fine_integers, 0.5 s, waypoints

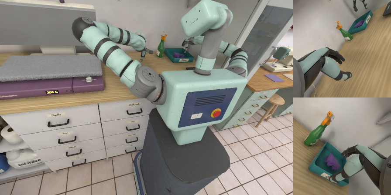R 647 -292 742, 31 -5 -95, 94 -17 31, 70, tips 12 -2 105, 18 81 105, 4 80 106. L 509 109 728, 19 -9 -98, -88 43 -21, 38, tips 13 -14 104, 18 -64 105, 3 -65 106. Base. Camera -316 376 1133, 69 -29 -66, -28 -95 13
64718,-29243,74235,22161,18503,2990,6985,1247,-205,10461,1780,8065,10522,352,8016,10557,50858,10906,72828,-15970,25609,-2731,3807,1323,-1394,10442,1810,-6418,10503,333,-6503,10571,0,0,0

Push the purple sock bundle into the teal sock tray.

done
